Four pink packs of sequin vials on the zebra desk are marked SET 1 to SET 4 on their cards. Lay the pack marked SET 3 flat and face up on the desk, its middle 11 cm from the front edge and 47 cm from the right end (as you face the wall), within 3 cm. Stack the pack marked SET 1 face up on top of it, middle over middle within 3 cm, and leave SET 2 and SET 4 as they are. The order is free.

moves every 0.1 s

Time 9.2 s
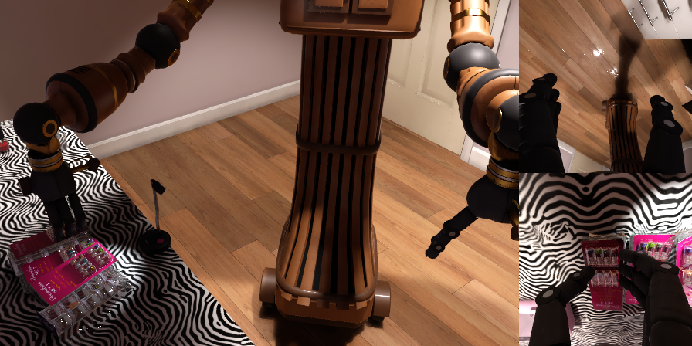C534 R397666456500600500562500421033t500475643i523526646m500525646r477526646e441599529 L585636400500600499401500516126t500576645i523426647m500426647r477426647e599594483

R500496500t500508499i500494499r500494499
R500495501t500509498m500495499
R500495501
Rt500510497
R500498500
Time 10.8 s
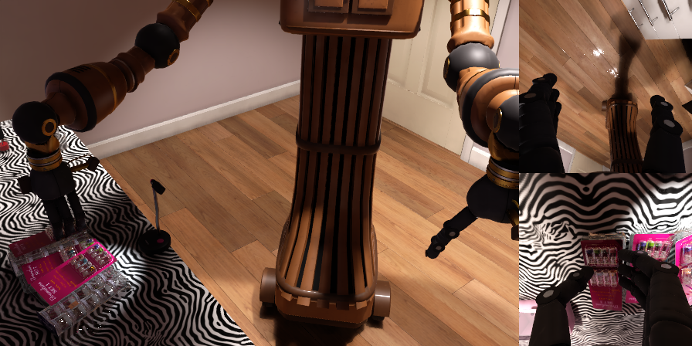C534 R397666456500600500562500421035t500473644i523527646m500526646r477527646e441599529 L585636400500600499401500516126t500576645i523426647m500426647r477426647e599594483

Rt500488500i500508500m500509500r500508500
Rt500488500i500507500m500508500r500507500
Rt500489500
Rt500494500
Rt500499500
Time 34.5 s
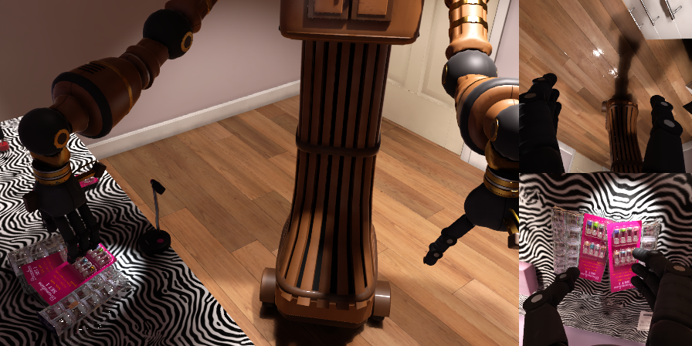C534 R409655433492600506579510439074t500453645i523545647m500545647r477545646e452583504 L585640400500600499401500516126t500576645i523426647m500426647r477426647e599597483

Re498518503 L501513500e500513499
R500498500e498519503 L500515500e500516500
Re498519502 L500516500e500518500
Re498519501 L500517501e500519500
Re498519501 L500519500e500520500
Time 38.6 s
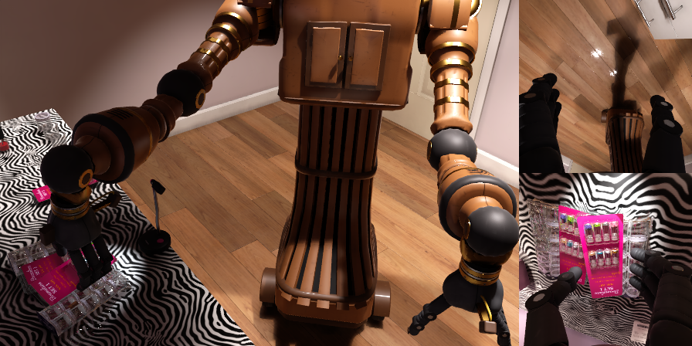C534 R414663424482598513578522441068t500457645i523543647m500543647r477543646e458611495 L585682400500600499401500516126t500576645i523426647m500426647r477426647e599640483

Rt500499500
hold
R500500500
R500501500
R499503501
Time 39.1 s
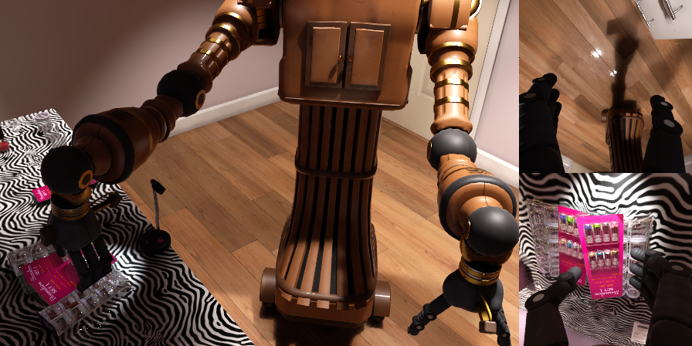C534 R414664424483598513578522441069t500456645i523543647m500543647r477543646e458612495 L585682400500600499401500516126t500576645i523426647m500426647r477426647e599640483

R499505501
R499506501
R499506501
R499506501
R499505501
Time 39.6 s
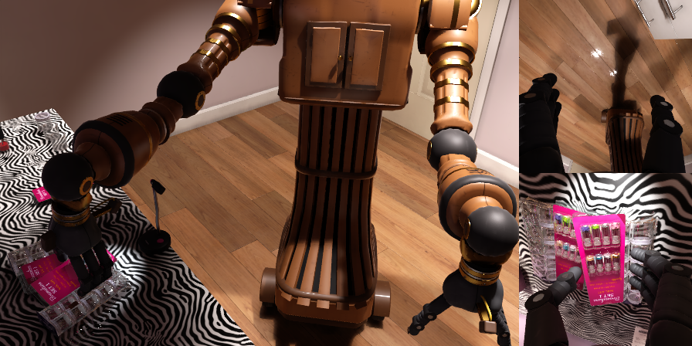C534 R414668425483598513578522441069t500456645i523543647m500543647r477543646e458612496 L585682400500600499401500516126t500576645i523426647m500426647r477426647e599640483

R498505501
R498504501
R499504501
R499504501
hold
hold
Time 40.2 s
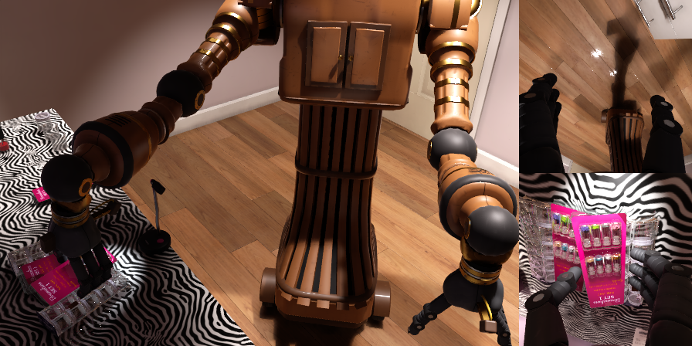C534 R413668425483598513578521441068t500456645i523542646m500542646r477542646e457612496 L586682400500600499401500516126t500576645i523426647m500426647r477426647e599640483

R499503502499501499500
R499502502498501498500
R499501501499501498500t500504500i500498500m500498500r500498500
R500501501t500508499i500496500m500496500r500496500
Rt500512499i500493500m500493500r500494500
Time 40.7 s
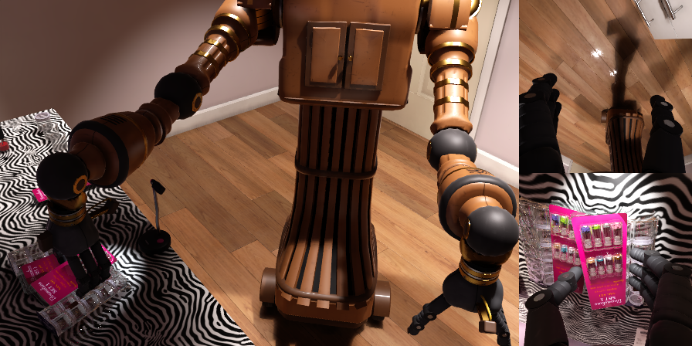C534 R413669425486598511578517439065t500458645i523541646m500541646r477541646e456614497 L585682400500600499401500516126t500576645i523426647m500426647r477426647e599640483

Rt500512499i500493500m500493500r500493500
Rt500497500i500500501m500500501r500500501
Rt500501500i500499500m500499500r500499500
Rt500506500i500497500m500497500r500497500
Rt500512498i500495499m500495499r500495499
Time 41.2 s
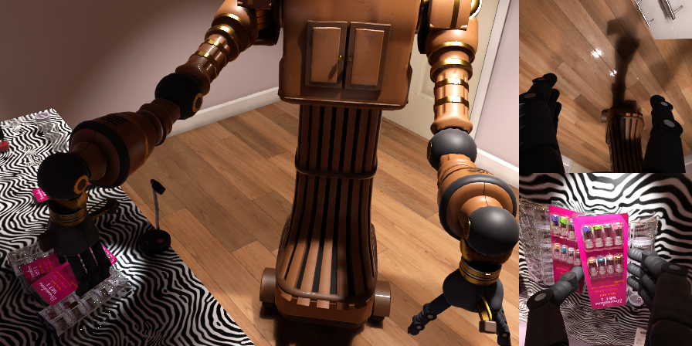C534 R413669425486598511578518439060t500460645i523539647m500539647r477539647e456614497 L585682400500600499401500516126t500576645i523426647m500426647r477426647e599640483

Rt500513498i500494499m500495499
Rm500494499r500494499
Rt500512498
hold
hold
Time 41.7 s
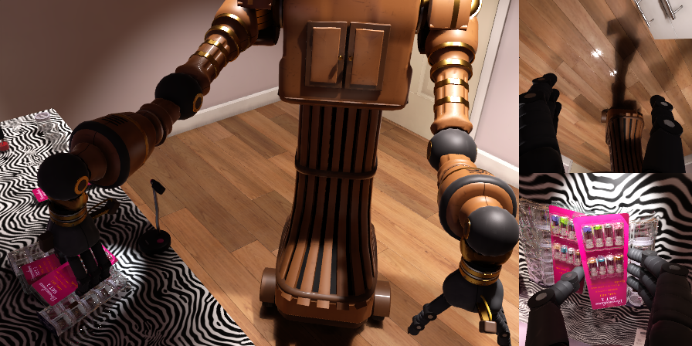C534 R413669425486598511578518440058t500462645i523538646m500538646r477538646e456614497 L585682400500600499401500516126t500576645i523426647m500426647r477426647e599640483

R500499500
R500498500
R500496500
R500495500
R500495501
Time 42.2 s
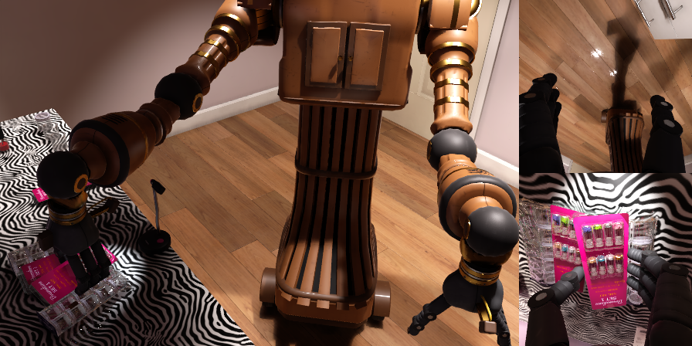C534 R413668425486598511578518440058t500462645i523538646m500538646r477538646e456614497 L585682400500600499401500516126t500576645i523426647m500426647r477426647e599640483

R500495501
R500496501
R500496500
hold
hold
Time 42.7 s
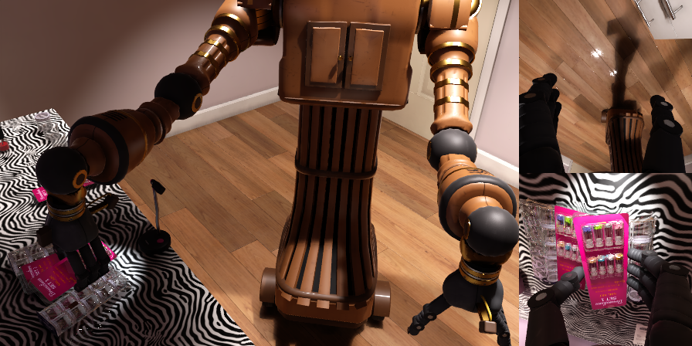C534 R413666425486598511578518439058t500462645i523538646m500538646r477538646e456614497 L585682400500600499401500516126t500576645i523426647m500426647r477426647e599640483

hold
R499497503
R497495506499501500500
R494495509499502499500
R493494510499502498500
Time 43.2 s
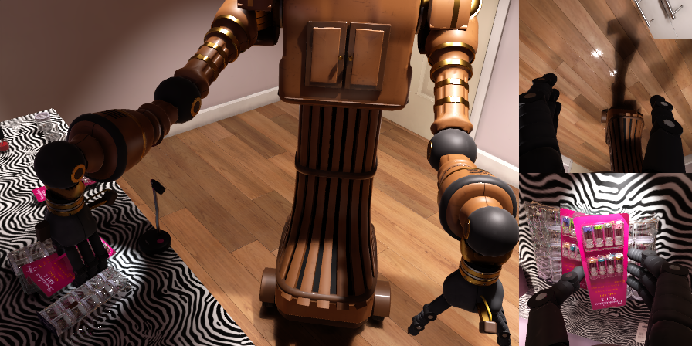C534 R412665427487599510577517438058t500462645i523538646m500538646r477538646e454617499 L585682400500600499401500516126t500576645i523426647m500426647r477426647e599640483

R493494511499502498500
R493495512498502499500
R491497514498502499500
R491498515498503498500
R490499514498504497500
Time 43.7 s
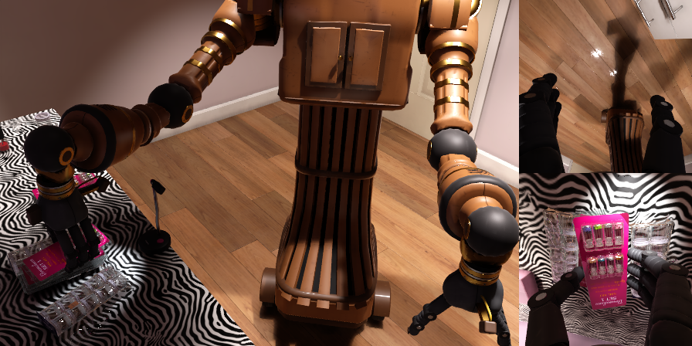C534 R407663434490599507574512434058t500462645i523538646m500538646r477538646e449624505 L585682400500600499401500516126t500576645i523426647m500426647r477426647e599640483

R491499514498503497500
R491499514498503498500
R491499513498503498500
R491499513498503498500
R492499512498502498500
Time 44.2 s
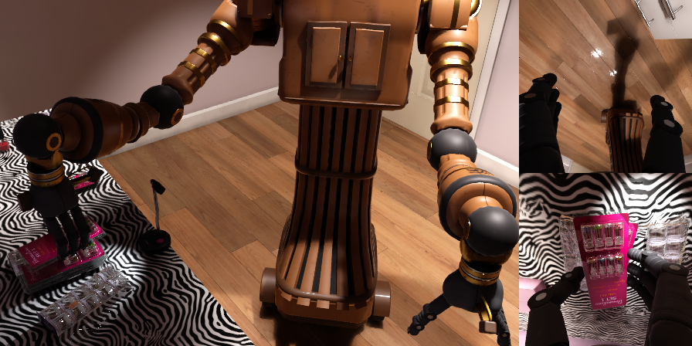C534 R402662441495600504571506430058t500462645i523538646m500538646r477538646e442628513 L585682400500600499401500516126t500576645i523426647m500426647r477426647e599640483

R494500509499502498500
R495499507499502499500
hold
hold
R500499501
hold
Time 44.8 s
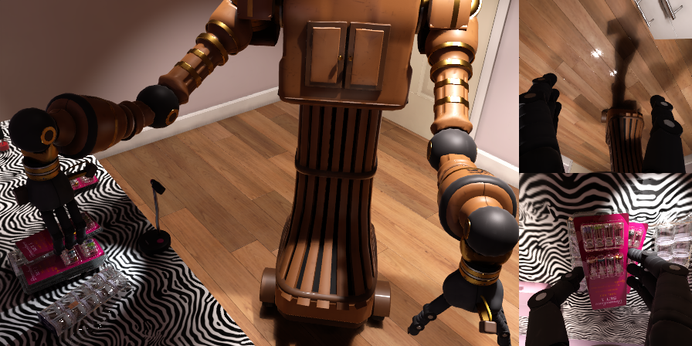C534 R400662444496600502569504428058t500462645i523538646m500538646r477538646e440629516 L585682400500600499401500516126t500576645i523426647m500426647r477426647e599640483

hold
R500500500 L500499501
L500497501
Re501496501 L500494500e500494500
Re501493502 L500492500e500490500
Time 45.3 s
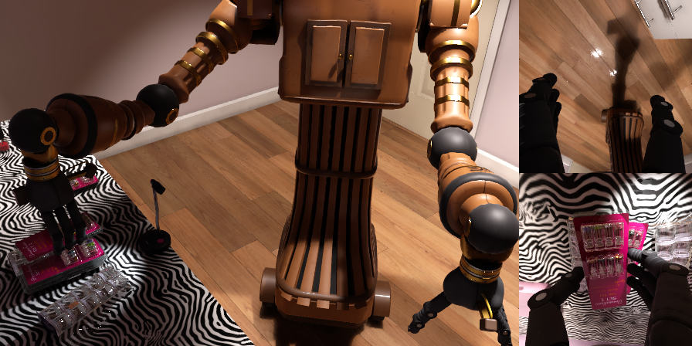C534 R400662444496600502569504428058t500462645i523538646m500538646r477538646e440629516 L585680400500600499401500516126t500576645i523426647m500426647r477426647e599639483

Re501493502 L500490500e500489500
Re501493502 L500489501e500489500
Re501492502 L500487500e500487500
Re502490502 L500485500e500486500
Re502489502 L500483500e500484500
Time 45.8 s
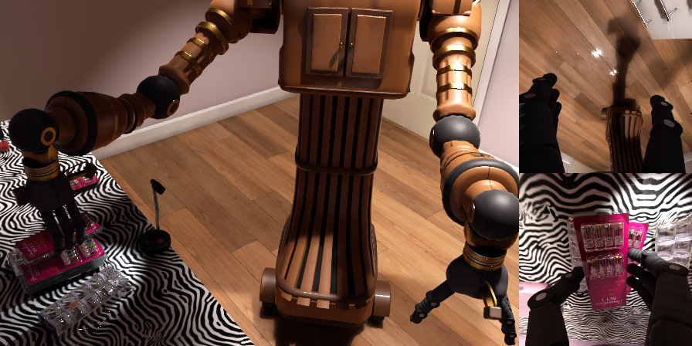C534 R400663444496600502569504428058t500462645i523538646m500538646r477538646e441624517 L585673400500600499401500516126t500576645i523426647m500426647r477426647e599632483

Re502487502 L500482500e500482500
Re502486502 L500481501e500481500
Re503486502 L501480501e500481500
Re503486502 L501479500e500480500
R500500500e503485501 L500479500e500480500
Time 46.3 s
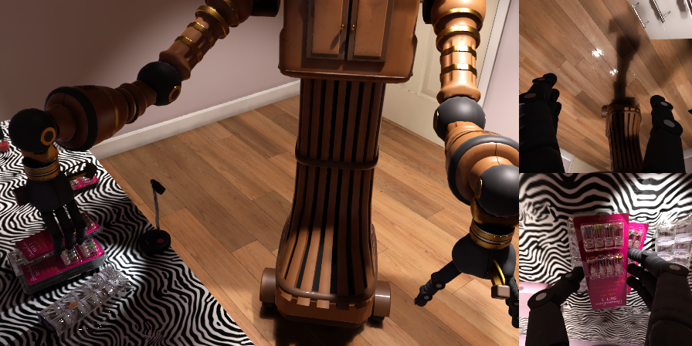C534 R400663444496600502569504428058t500462645i523538646m500538646r477538646e442616518 L586662400500600499401500516126t500576645i523426647m500426647r477426647e599621483

Re503484501 L500478500e500480500
Re503484501 L500478501e500480500
Re503483501 L500477501e500480500
Re503483500 L500478500e500479500
Re503483500 L500478500e500479499
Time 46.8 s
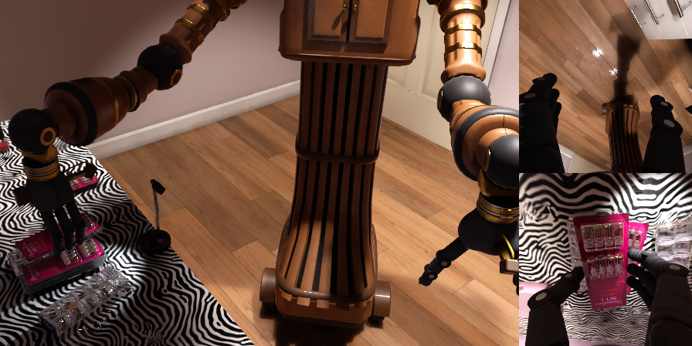C534 R400663444496600502569504428058t500462645i523538646m500538646r477538646e444607518 L585650400500600499401500516126t500576645i523426647m500426647r477426647e599610483

Re503482499 L500480500e500480500
Re503481498 L500481500e500480500
Re503480498 L500481501e500481500
Re503480497 L500482501e500481501
Re503479497 L500483500e500481501
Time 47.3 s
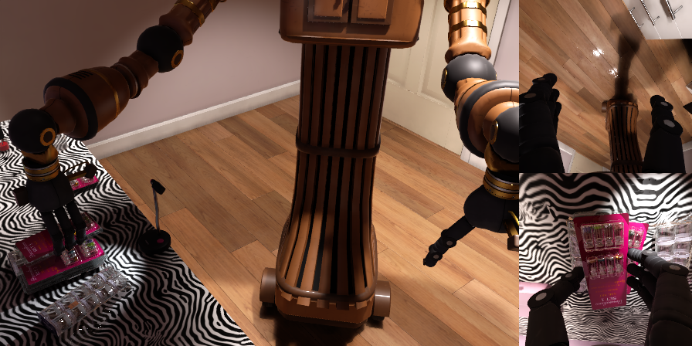C534 R400663444496600502569504428058t500462645i523538646m500538646r477538646e445596516 L585639400500600499401500516126t500576645i523426647m500426647r477426647e599599483

Re502479496 L500485500e500482501
Re502482496 L500487500e500485501
R500498500e502485497 L501489501e500489500
Re501488497 L501490501e500491500
L500492500
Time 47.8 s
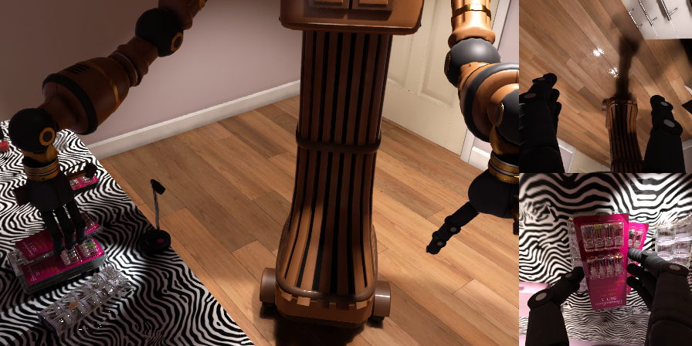C534 R400663444496600502569504428058t500462645i523538646m500538646r477538646e446586514 L586633400500600499401500516126t500576645i523426647m500426647r477426647e599591483

Re501494498 L500494500e500495500
L500496500
hold
hold
hold
